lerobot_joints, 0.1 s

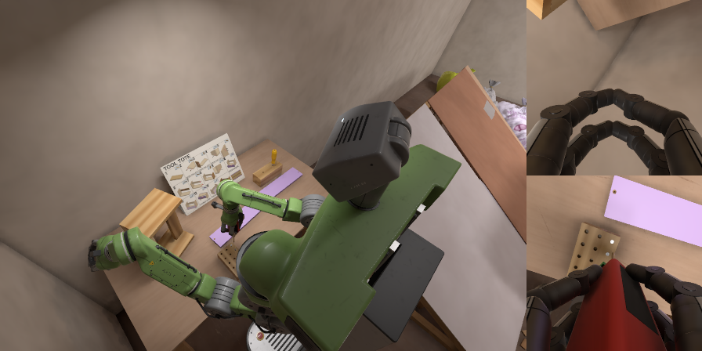R joints -35 -21 96 27 45 -127 148, 428 40 217, 1 -1 -100, 37 -93 1, 21, tips 19 -18 145, 18 19 146, -18 16 145, -18 -16 145. L joints 30 -11 66 84 36 -111 -18, 548 472 402, 63 37 -68, -75 49 -43, 0, tips 19 3 145, 18 -5 145, -18 -6 145, -18 3 145. Torso joints 818. Base. Camera -35 359 1158, 47 -49 -74, -70 -71 3
{"right_j1.pos": -34.7, "right_j2.pos": -21.0, "right_j3.pos": 96.3, "right_j4.pos": 27.0, "right_j5.pos": 44.7, "right_j6.pos": -127.5, "right_j7.pos": 148.1, "right_grip.pos": 16, "right_thumb_x.pos": 18.7, "right_thumb_y.pos": -18.1, "right_thumb_z.pos": 145.4, "right_index_x.pos": 18.4, "right_index_y.pos": 18.7, "right_index_z.pos": 146.0, "right_middle_x.pos": -18.4, "right_middle_y.pos": 16.0, "right_middle_z.pos": 145.3, "right_ring_x.pos": -18.4, "right_ring_y.pos": -16.2, "right_ring_z.pos": 145.3, "left_j1.pos": 30.4, "left_j2.pos": -11.2, "left_j3.pos": 65.5, "left_j4.pos": 83.9, "left_j5.pos": 35.8, "left_j6.pos": -110.5, "left_j7.pos": -18.0, "left_grip.pos": 0, "left_thumb_x.pos": 18.5, "left_thumb_y.pos": 3.4, "left_thumb_z.pos": 144.7, "left_index_x.pos": 18.4, "left_index_y.pos": -5.2, "left_index_z.pos": 145.5, "left_middle_x.pos": -18.4, "left_middle_y.pos": -5.6, "left_middle_z.pos": 145.3, "left_ring_x.pos": -18.4, "left_ring_y.pos": 3.0, "left_ring_z.pos": 144.8, "t1.pos": 817.9, "forward.pos": 0.0, "left.pos": 0.0, "turn_left.pos": 0.0}

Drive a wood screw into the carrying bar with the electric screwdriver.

{"right_j1.pos": -41.5, "right_j2.pos": -24.4, "right_j3.pos": 96.4, "right_j4.pos": 29.8, "right_j5.pos": 45.4, "right_j6.pos": -127.2, "right_j7.pos": 147.9, "right_grip.pos": 5, "right_thumb_x.pos": 15.7, "right_thumb_y.pos": 16.1, "right_thumb_z.pos": 125.4, "right_index_x.pos": 28.4, "right_index_y.pos": -30.4, "right_index_z.pos": 111.0, "right_middle_x.pos": -11.4, "right_middle_y.pos": -31.8, "right_middle_z.pos": 105.3, "right_ring_x.pos": -10.4, "right_ring_y.pos": 31.7, "right_ring_z.pos": 107.3, "left_j1.pos": 30.4, "left_j2.pos": -11.2, "left_j3.pos": 65.5, "left_j4.pos": 84.0, "left_j5.pos": 35.8, "left_j6.pos": -110.5, "left_j7.pos": -18.0, "left_grip.pos": 0, "left_thumb_x.pos": 18.9, "left_thumb_y.pos": -29.7, "left_thumb_z.pos": 119.9, "left_index_x.pos": 18.4, "left_index_y.pos": 41.7, "left_index_z.pos": 103.5, "left_middle_x.pos": -18.4, "left_middle_y.pos": 41.3, "left_middle_z.pos": 104.2, "left_ring_x.pos": -18.4, "left_ring_y.pos": -42.0, "left_ring_z.pos": 103.7, "t1.pos": 818.0, "forward.pos": 0.0, "left.pos": 0.0, "turn_left.pos": 0.0}
